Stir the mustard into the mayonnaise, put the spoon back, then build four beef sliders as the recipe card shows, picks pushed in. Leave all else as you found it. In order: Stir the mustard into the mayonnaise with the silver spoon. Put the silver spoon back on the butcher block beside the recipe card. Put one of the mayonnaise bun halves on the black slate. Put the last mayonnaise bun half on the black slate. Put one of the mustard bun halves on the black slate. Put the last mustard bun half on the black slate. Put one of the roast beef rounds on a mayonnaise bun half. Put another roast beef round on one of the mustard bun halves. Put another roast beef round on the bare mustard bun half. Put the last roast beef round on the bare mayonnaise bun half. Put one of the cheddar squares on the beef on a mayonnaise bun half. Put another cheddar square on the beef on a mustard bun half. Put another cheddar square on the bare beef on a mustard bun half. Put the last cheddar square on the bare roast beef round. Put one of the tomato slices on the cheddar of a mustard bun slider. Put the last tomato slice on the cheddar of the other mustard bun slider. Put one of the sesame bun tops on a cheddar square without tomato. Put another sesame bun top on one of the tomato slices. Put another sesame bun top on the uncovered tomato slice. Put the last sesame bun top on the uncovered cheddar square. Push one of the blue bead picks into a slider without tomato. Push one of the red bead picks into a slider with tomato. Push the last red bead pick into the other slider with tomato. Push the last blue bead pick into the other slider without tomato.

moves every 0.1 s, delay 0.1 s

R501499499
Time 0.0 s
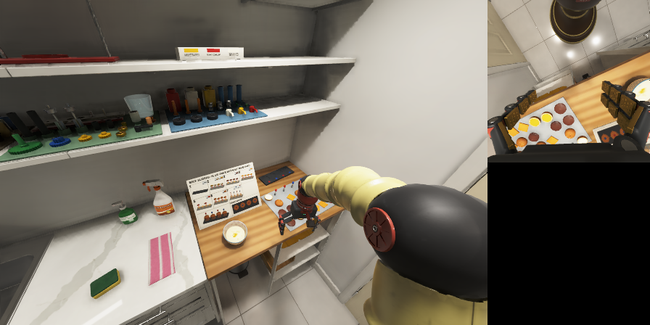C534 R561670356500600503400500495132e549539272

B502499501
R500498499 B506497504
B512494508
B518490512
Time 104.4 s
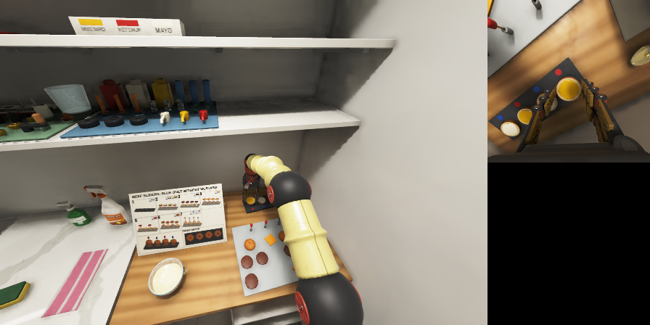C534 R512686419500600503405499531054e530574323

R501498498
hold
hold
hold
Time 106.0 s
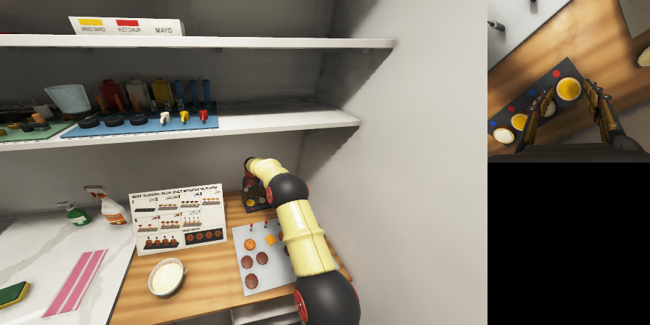C534 R512691419500600503405500531065e529577325

R503480495
R508472488
R514471478
R521473467500501500500
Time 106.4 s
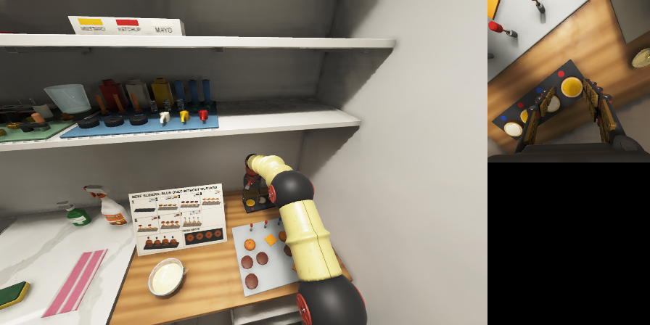C534 R515682414500600503405499531065e531569319

R526478458
R529484454499502500500
R529488453499502500500
R529492454499502499500
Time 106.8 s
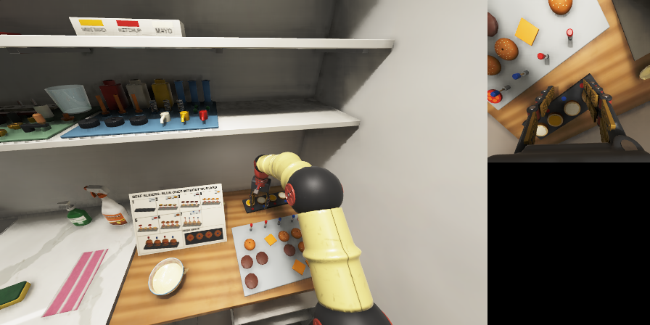C534 R525675396500600503406499533065e537555303

R530494456499502499500
R531497455
R531500453499501500500
R530502452499502500500
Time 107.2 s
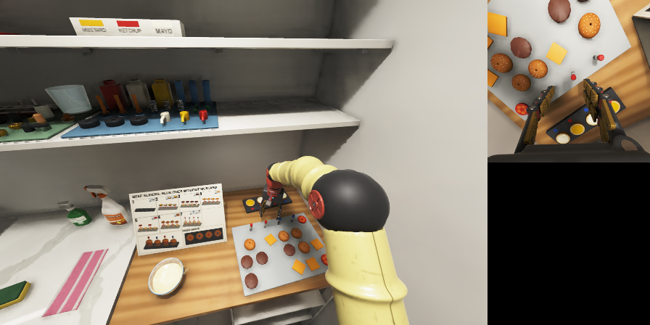C534 R538674377500600503406499535065e542547288

R530502453499502500500
R529505454499502499500
R527509456499502499500
R524512460
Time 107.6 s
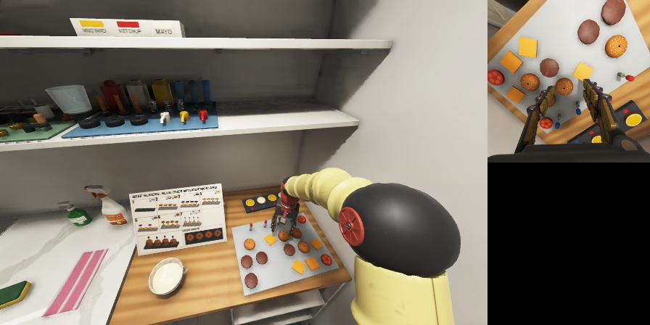C534 R549677357501600503408499538065e546543275

R520512467499501500500
R513514478
R506514490
R502512496
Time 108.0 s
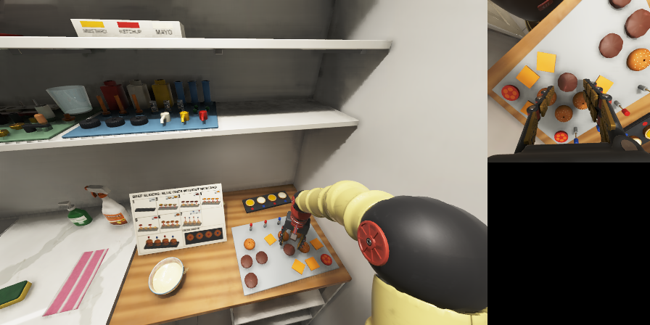C534 R554683348500600503408499539065e547542272

R501509499
hold
hold
R501498499
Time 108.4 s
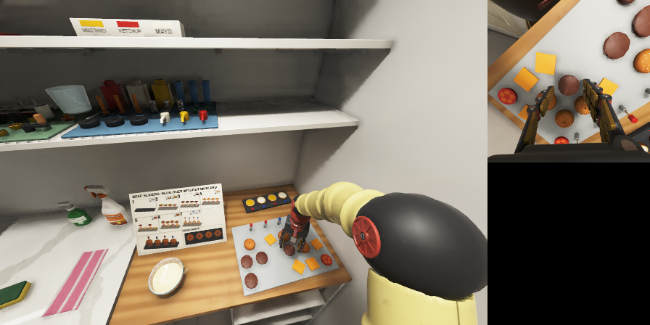C534 R555686347501600502408500539065e548543273

hold
hold
hold
R500499500
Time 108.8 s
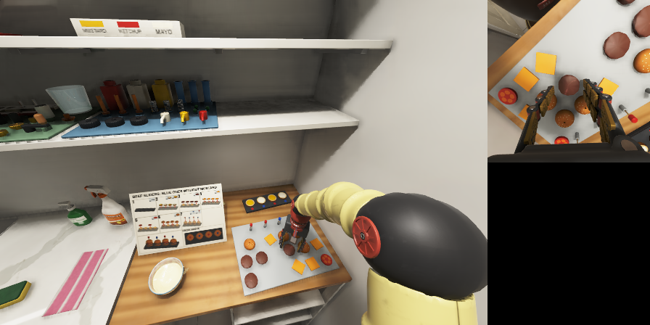C534 R555686347501600502408500539065e548543273

hold
hold
hold
R500507499
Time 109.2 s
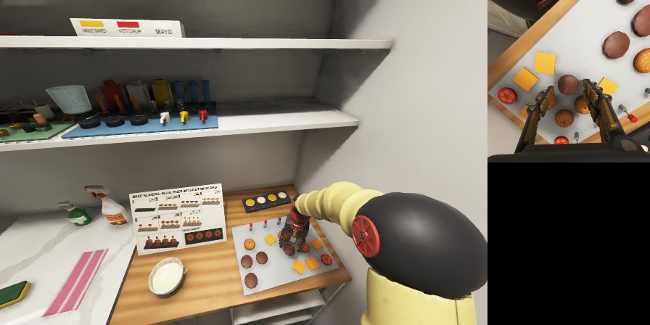C534 R555686348501600502408500539065e548543273

R500515500
R501516500
R501510499
R501504498
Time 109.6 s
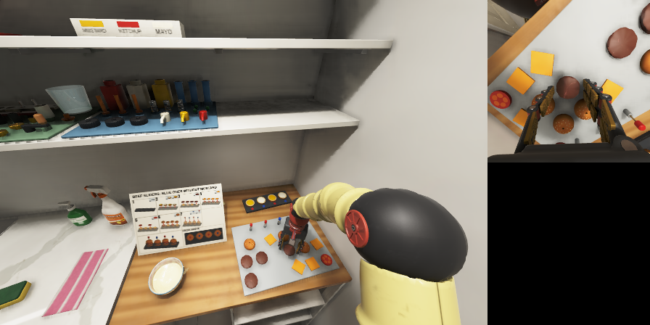C534 R555692348501600502408500539065e548545277

hold
hold
R501498499500500500484
hold
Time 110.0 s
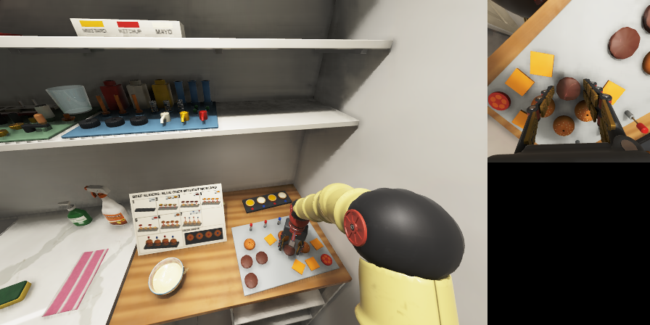C534 R555693348501600502408500539065e548546278

R501499500
hold
hold
hold
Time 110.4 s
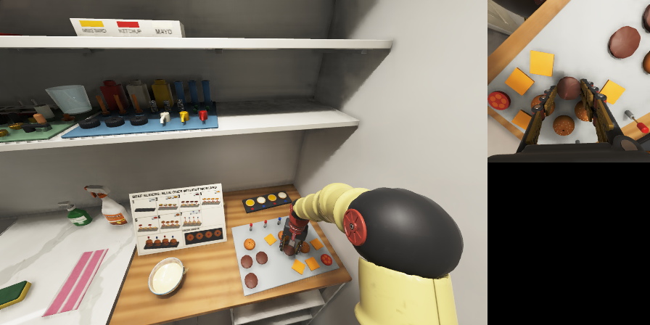C534 R555693348501600502408500539052e548546278

hold
hold
R500490499500500500496
R500481499
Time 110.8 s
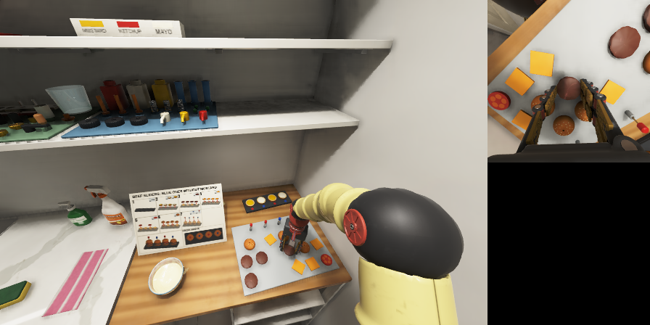C534 R555692348501600502408500539052e548545277

R501472504
R503469511
R504471525500502500500
R505476538500503500500
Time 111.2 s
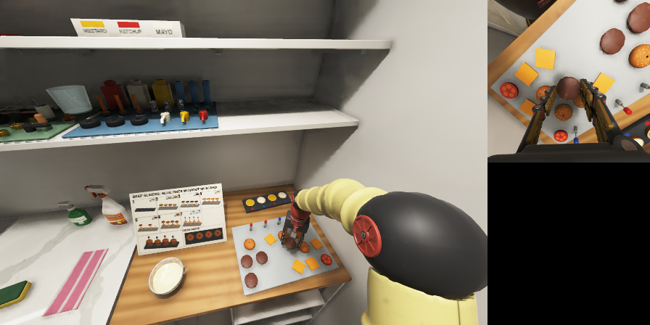C534 R556680354501600503408500540052e548543275

R506482547500504500500
R507487550500505500500
R506492550501505500500
R506495550501504500500
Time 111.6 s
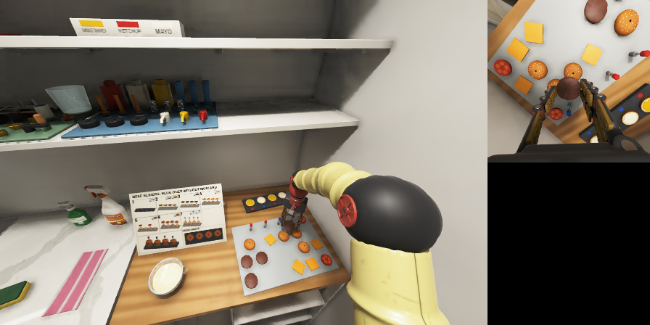C534 R558674374501600501411500546052e549547288

R505496549501504500500
R505497550502505500500
R505499551502505500500
R505501551501505500500
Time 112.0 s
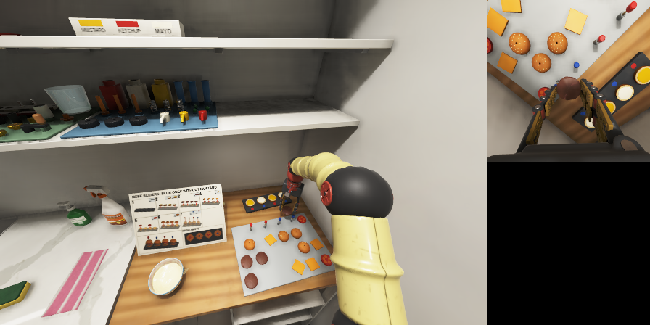C534 R560674396501600502415500552052e551556304

R506503551501504500500
R506504550501504499500
R506505550502505499500
R505506548502505500500
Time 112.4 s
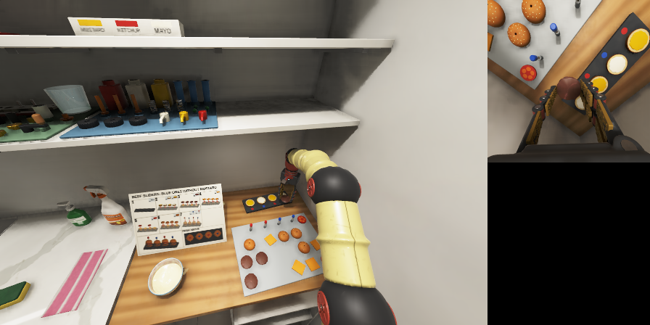C534 R563676418502600501419501558052e553569321

R505510541501504500500
R505513533501503500500
R502515520
R500513509
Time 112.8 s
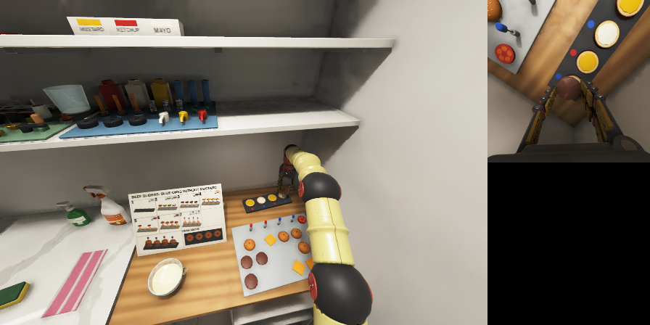C534 R565682432501600501421501562052e554584332

R499510501
R499506498
R499503498
hold
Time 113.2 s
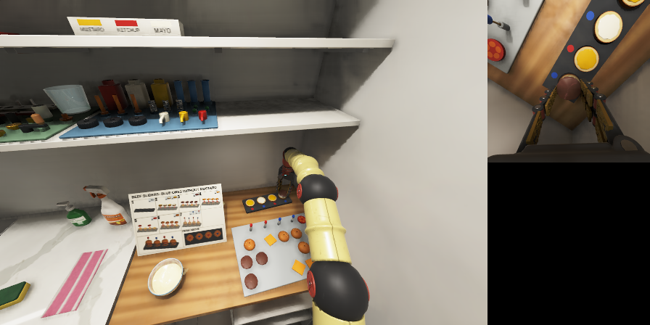C534 R565685433502600502421500562052e554585333

hold
hold
hold
hold
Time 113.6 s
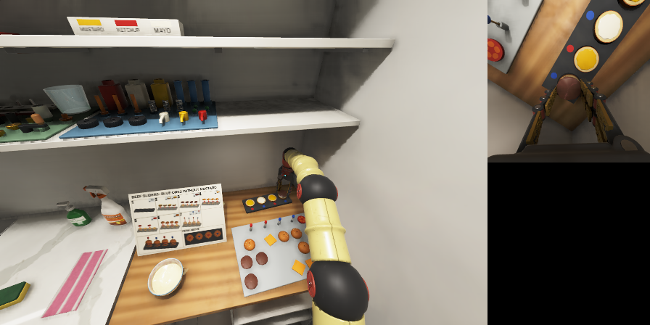C534 R564686433502600502421500562052e554585333

hold
R500498498
hold
hold
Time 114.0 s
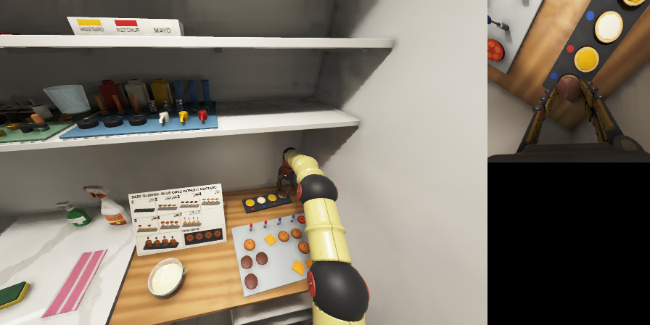C534 R564686433502600502421500562052e554585333

R500498498
hold
R500500499
R500504500
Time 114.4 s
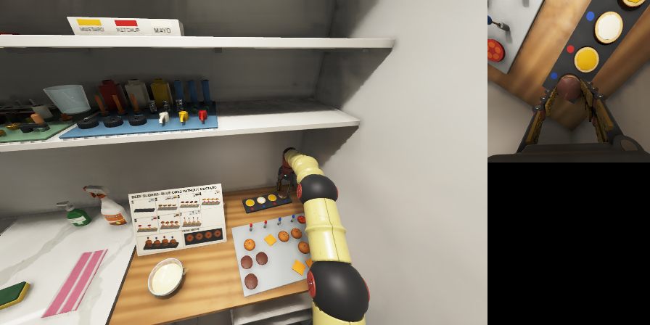C534 R564686433502600502421500562052e554585333

R500506500
R500505499
R500502499501500500514
R500500499501500500511
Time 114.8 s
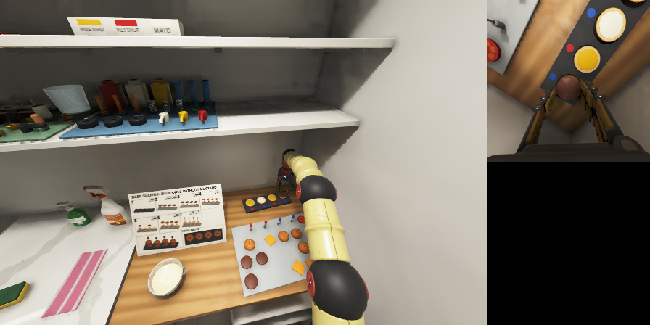C534 R564689433502600502421500562052e554586334

hold
hold
hold
hold
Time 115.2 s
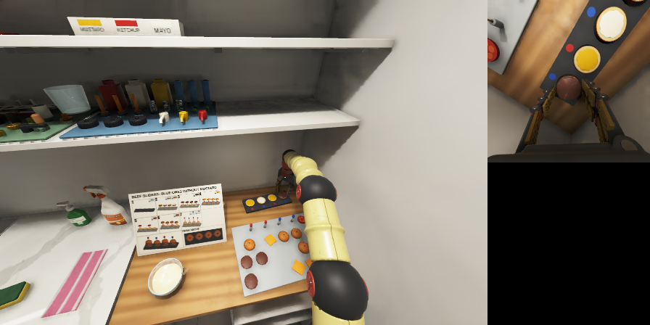C534 R564689434502600502421500562063e554587334

hold
hold
R501489498
R500481495
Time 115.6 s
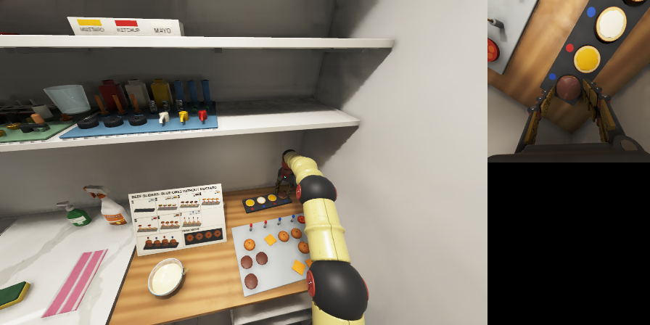C534 R564688433502600502421500562063e554586333

R495474486
R488475474
R483477464500501500500
R480483456
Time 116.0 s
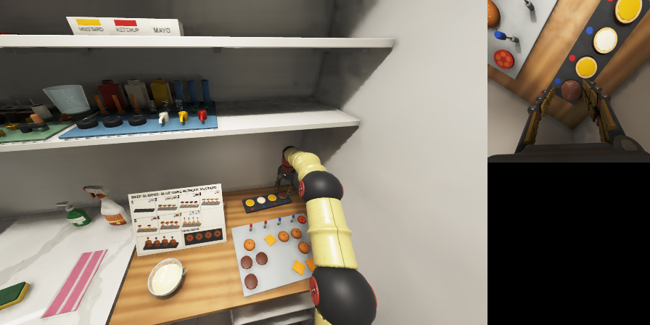C534 R560678424502600503422499562063e551573324

R479488452499502500500
R479491451
R479494451499501500500
R478496451499501500500
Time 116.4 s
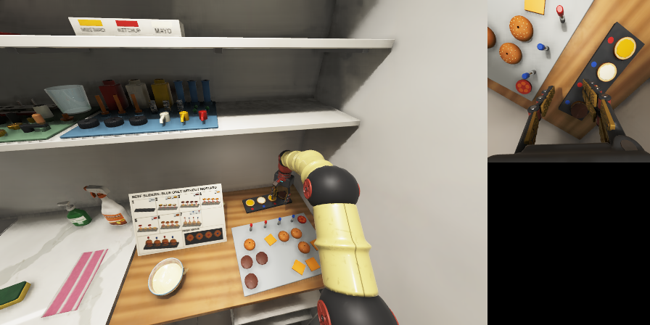C534 R551675404502600503423500563063e547559309

R478498451
R479498452499501501500
R480498452499502501500
R481498453
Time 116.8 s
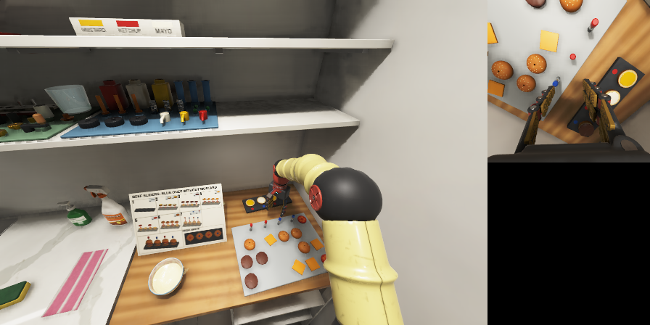C534 R541674384502600503424499565063e543550294

R480499452499501500500
R479500452499501500500
R479501452499502501500
R479503451
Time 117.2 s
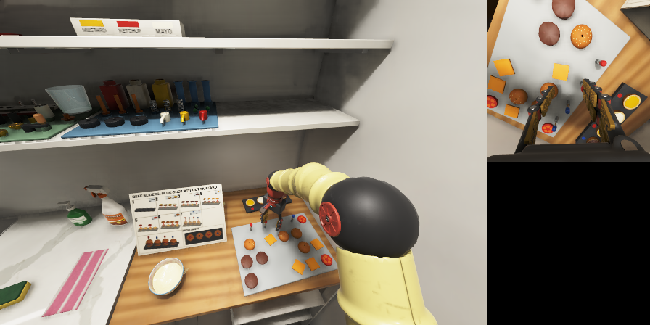C534 R531675364502600503425499567063e541544279

R480505451499501501500
R481507453499501500500
R483511459499501500500
R486514467499501501500
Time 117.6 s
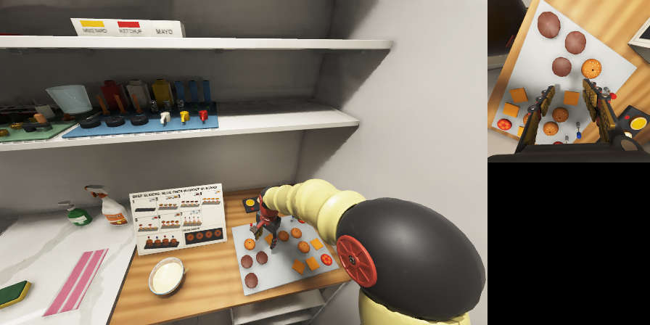C534 R523679345503600503426500568063e539541268

R491515479
R497515489
R500512496
R501508497
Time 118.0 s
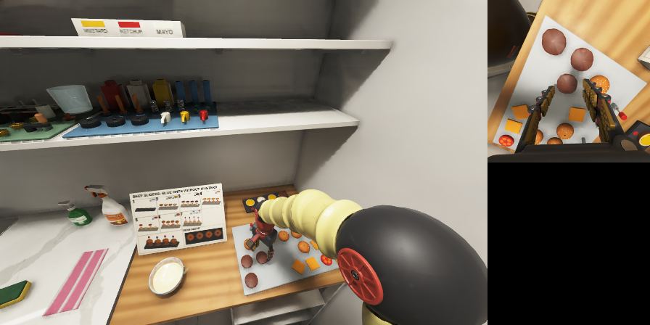C534 R520685340502600502427500568063e538542268

R501503498
hold
hold
hold
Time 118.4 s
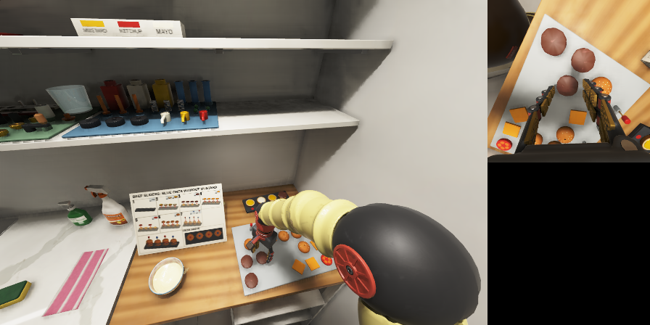C534 R520687339502600502427500568063e538542268

hold
R502499499
R502499500
hold
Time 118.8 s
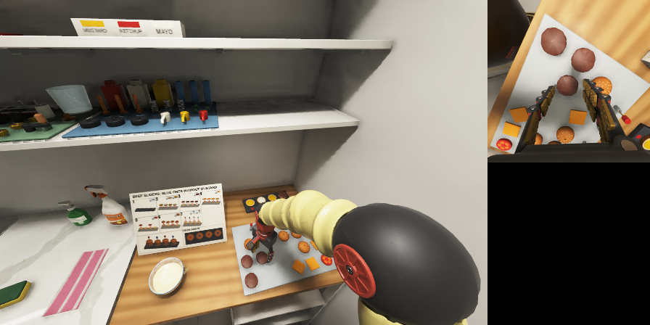C534 R520687339502600502427500568063e538542268

hold
hold
R502506498
R502513498
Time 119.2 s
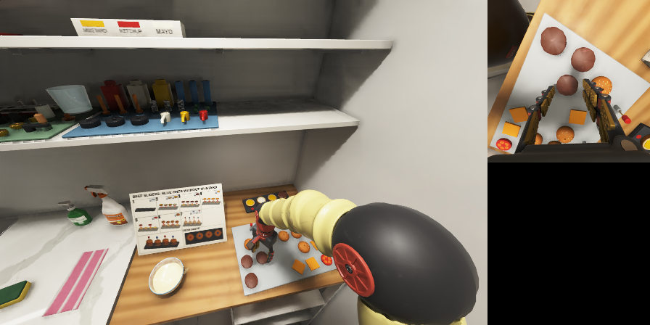C534 R520688340502600502427500568063e538543269

R502513498
R501508499
hold
R501500498
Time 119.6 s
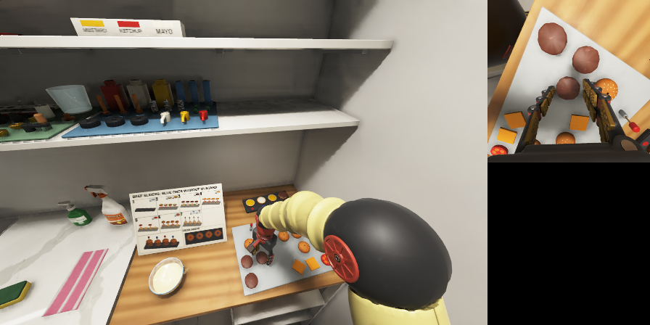C534 R520692339502600502427500568063e537544272

hold
R501499499500500500486
hold
R501498499
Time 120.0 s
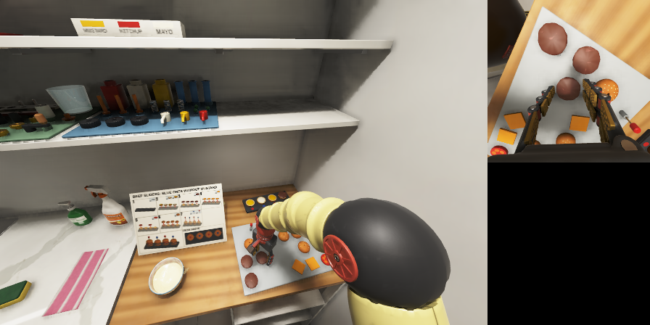C534 R520692339502600502427500568063e537544272

hold
hold
hold
hold
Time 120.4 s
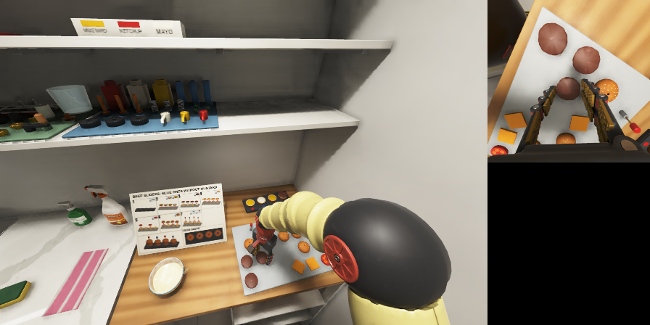C534 R520692339502600502427500568053e537544272

hold
hold
R501499499500500500496
hold
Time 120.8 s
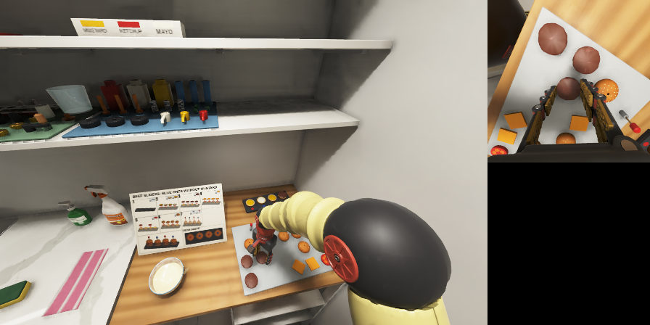C534 R520692339502600502427500568052e537544272

hold
hold
hold
hold
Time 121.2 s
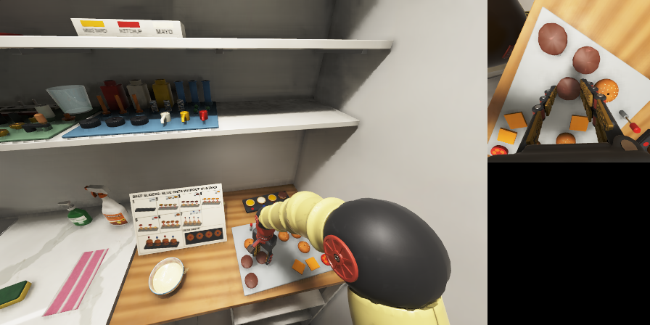C534 R520692339502600502427500568052e537544272

R502490500
R502481503
R504472511
R506469521
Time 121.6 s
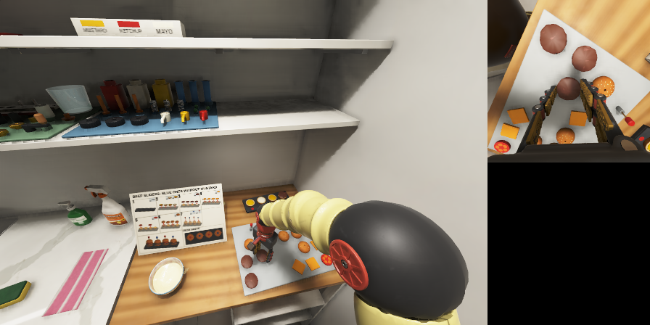C534 R521686341502600502427500568052e538542269

R509472534
R513479544
R515486548
R515489549
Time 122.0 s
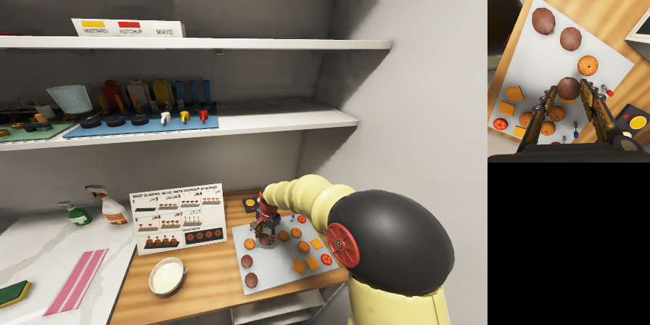C534 R526677359501600501427500568052e539543277

R515491548
R515492548
R515495549
R515497550
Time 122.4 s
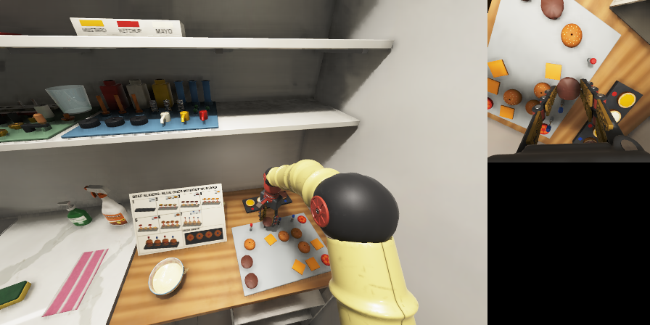C534 R532674380501600501427500568052e540549292

R515500550
R515500550
R515500549
R514500549
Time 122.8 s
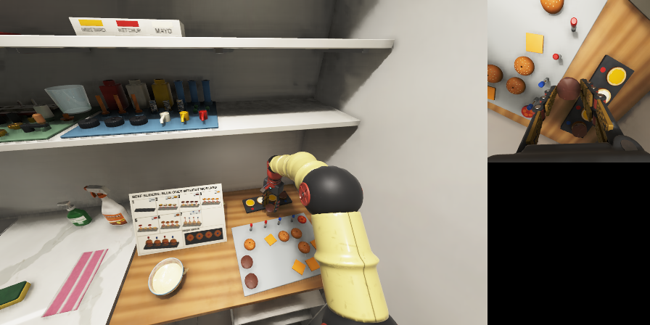C534 R539674401502600501427500568052e542558308

R514502548
R514504547
R513506542
R511507535
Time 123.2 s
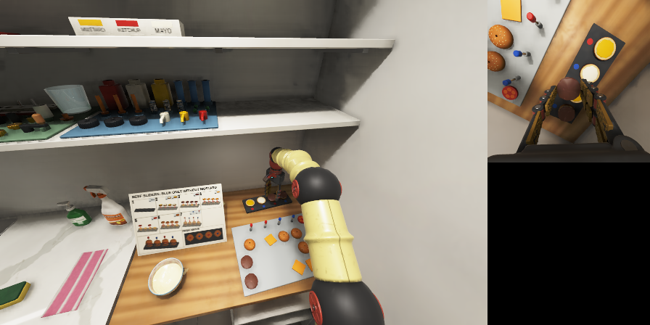C534 R544677421502600501427501568052e545571323

R508509523
R505510512
R502508503
R500506499
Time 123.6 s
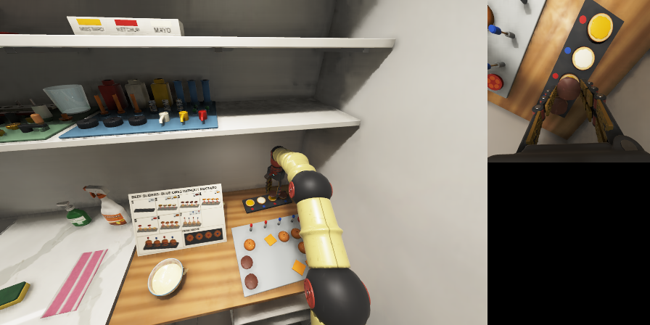C534 R547681428502600502427500568052e546578328

hold
R500500499
hold
R501499499
